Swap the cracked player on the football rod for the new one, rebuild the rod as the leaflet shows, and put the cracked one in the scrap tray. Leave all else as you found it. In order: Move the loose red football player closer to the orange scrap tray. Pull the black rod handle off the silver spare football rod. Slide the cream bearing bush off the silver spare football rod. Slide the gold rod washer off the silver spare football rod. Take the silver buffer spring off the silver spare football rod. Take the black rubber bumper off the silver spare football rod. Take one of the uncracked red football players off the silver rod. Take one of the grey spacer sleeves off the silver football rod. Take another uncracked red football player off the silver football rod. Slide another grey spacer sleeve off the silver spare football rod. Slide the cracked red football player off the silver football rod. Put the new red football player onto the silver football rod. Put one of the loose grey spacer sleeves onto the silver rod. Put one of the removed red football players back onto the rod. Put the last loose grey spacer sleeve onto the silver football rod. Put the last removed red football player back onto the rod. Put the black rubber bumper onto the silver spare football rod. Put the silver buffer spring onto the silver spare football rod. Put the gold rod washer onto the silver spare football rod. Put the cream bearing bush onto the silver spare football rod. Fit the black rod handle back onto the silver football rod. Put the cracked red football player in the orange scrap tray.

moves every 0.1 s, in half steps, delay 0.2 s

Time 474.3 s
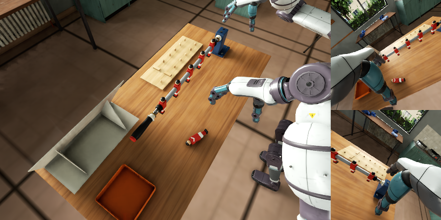C557 R591639467500600499417500556119t521486652i530630654m506630655e681649518 L557629334500600500583500444119t521514652i530370654m506370654e599643230

hold
L492498503501498498500
L482494508501492496500
L461488517502484490500
L438482525504474484500
L418474534505468481500
L407472539506464479500
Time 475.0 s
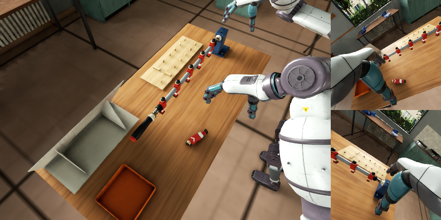C557 R591639467500600500417500556119t521486652i530630654m506630655e681649518 L552628337505600501587496450119t521514652i530370654m506370654e599636230

L400470540504460478500
L393468542505456476500e486344563
L385466545508454475500
L380466547508452473500
L378466548508450473500
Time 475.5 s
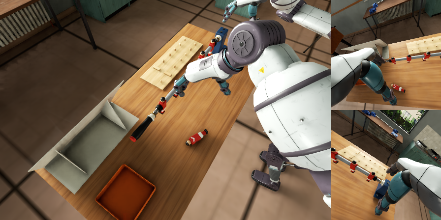C557 R591639467500600500417500556119t521486652i530630654m506630655e681649518 L525619348527596511596474486119t521514652i530370654m506370654e596587243

L378464548508450473500
L379466549507450472500
L383468546506452474500
L388470544506454474500
L398472539507458477500
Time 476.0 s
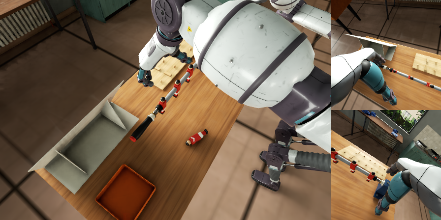C557 R591639467500600500417500556119t521486652i530630654m506630655e681649518 L495610361542585531583450523119t521514652i530370654m506370654e583567277

L412476536505462481500
L436482526503472486500
L458488518501482492500
L480494507501490496500
hold
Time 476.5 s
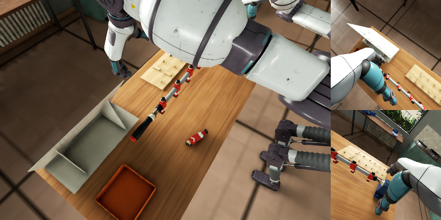C557 R591639467500600500417500556119t521486652i530630654m506630655e681649518 L476605369544577547565437542119t521514652i530370654m506370654e573568304

hold
hold
L505508498499506502500t500499500i500501500m500501500
L514518493502512507500t500496501i500504501m500505500
L529530481504522512500t500493501i500507501m500508500
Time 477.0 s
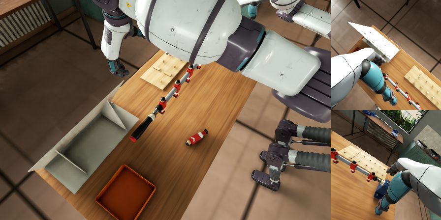C557 R591639467500600500417500556119t521486652i530630654m506630655e681649518 L475604370544576548564436543119t521514652i530370654m506370654e571569309

L542540469507532516500t500491501i500509501m500510500
L554554461507542520500t500490500i500510500m500510500
L561564460510548523500t500490500i500510500m500510500
L565570461510550523500t500489500i500510500m500511500
L565572461510550523500t500494500i500504500m500505500
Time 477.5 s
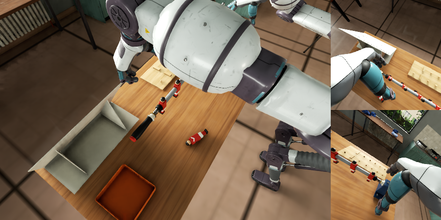C557 R591639467499600499417500556119t521486652i530630654m506630655e681649518 L484615363545580539580445521097t522501653i530384655m506383654e576570288

L565576461510548523500t500495500i500503500m500505500
L565580461510548523500t500496500i500503500m500504500
L566586459510550523500
L566590459510550523500i500501500m500501500
L566598459510550523500t500492500i500504500m500502500
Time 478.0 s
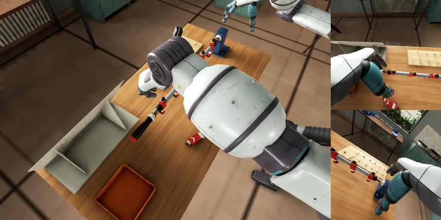C557 R591639467499600499417500556119t521486652i530630654m506630655e681649518 L503637352540588525590466474077t522491653i530393655m506394654e586593251

L565602461508550523500t499500500i500501500m500501500
L566608459509550521500
L565610461509548521500t500503500m500499500
L563610460509548521500
L560604463509546521500
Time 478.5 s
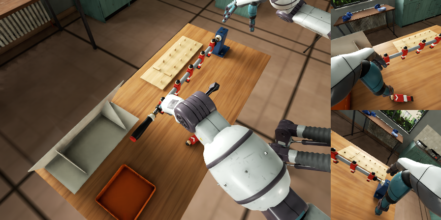C557 R591639467500600499417500556119t521486652i530630654m506630655e681649518 L518660343531593517577485438074t521489653i530394655m506395654e594620234

L552596473507536516500e551602475
L540586486504524510500
L526564495500512504500
L513544499500506500500
L504522501
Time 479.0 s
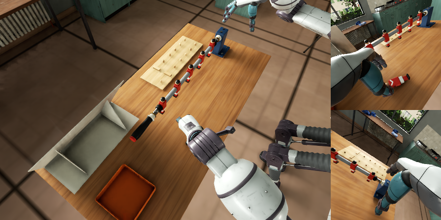C557 R591639467500600499417500556119t521486652i530630654m506630655e681649518 L531685336521597515555500417075t521489653i530394655m506394654e607651225

hold
hold
hold
L504510501t500497500i500502500m500503500
L506522502t500495500i500504500m500505500
L509538504t500495500m500505500
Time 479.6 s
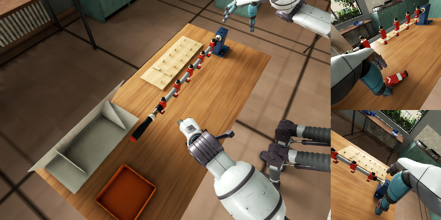C557 R591639467500600499417500556119t521486652i530630654m506630655e681649518 L532689336522597514554500416075t521489653i530394655m506394654e609653225

L509544506t500496500i500504500m500505500
L509540506t500496500i500504500m500505500
L507530503t500496500i500505500m500505500
L504516501t500496500i500505500m500505500
Lt500496500i500505500m500505500
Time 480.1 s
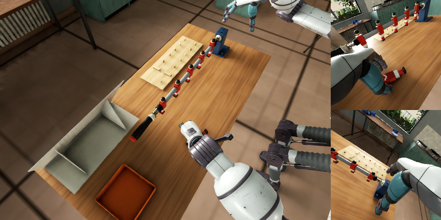C557 R591639467500600499417500556119t521486652i530630654m506630655e681649518 L534698337522597514554500416062t522483653i530400655m506401655e610656224

Lt500496500i500506500m500505500
Lt500496500i500506500m500505500
Lt500496500i500506500m500505500
Lt500496500i500506500m500505500
Lt499496500i500507500m500505500
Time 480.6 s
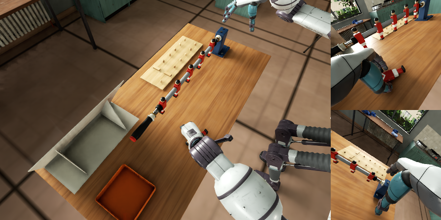C557 R591639467500600499417500556119t521486652i530630654m506630655e681649518 L534700337522597514554500416048t522477653i530409655m506409655e611656224

Lt499496500i500507500m500505500
Lt500495500i500507500m500505500
Lt500495500i500507500m500505500
Lt500495500i500507500m500505500
Lt500500499i500501499m500505500
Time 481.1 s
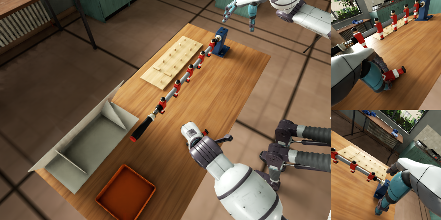C557 R591639467500600499417500556119t521486652i530630654m506630655e681649518 L534700337522597514554500416032t521471653i530419655m506418655e611656224

Lt500497500i500504499m500501500
Lt501487497i500510497m500502498
Lt502476494i500516495m500505497
Lt503470491i500520493m500508496
Lm500508497
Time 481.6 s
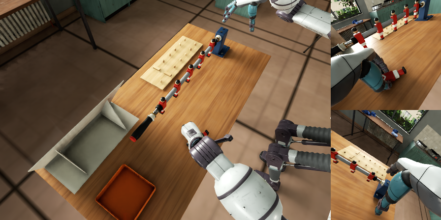C557 R591639467500600499417500556119t521486652i530630654m506630655e681649518 L534700337522597514554500416028t521470654i530422655m506421654e611656224

hold
L500498500
L500486500
L500470500
L499454497497498503500
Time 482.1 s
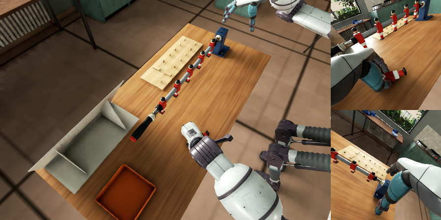C557 R591639467500600499417500556119t521486652i530630654m506630655e681649518 L534699337522597514554500416024t521467653i531423655m506422654e611656224

L497446492493498508500
L492452482485496516500
L488466471476494523500
L481478460466490532500
L477482454462490537500
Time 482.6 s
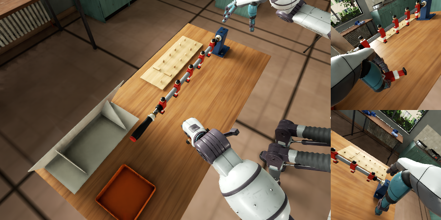C557 R591639467500600499417500556119t521486652i530630654m506630655e681649518 L532688335514599508556498417024t521467653i531423655m506422654e610656224

L476484452460488540500
L476484452458488541500
L476486452458488541500
L474486451458490541500t504474493m500509497
L474488451458488541500e505488493
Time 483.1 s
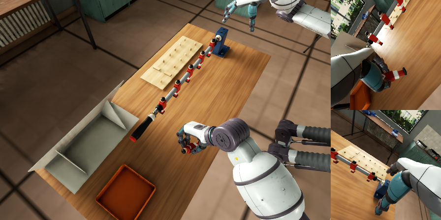C557 R591639467500600499417500556119t521486652i530630654m506630655e681649518 L525684321482595475566492425024t521467653i531423655m506422654e612655223

L472490450458488541500e502484494
L472490450458488541500
L473492448456488541500
L472490450458490541500
L472492450458490541500
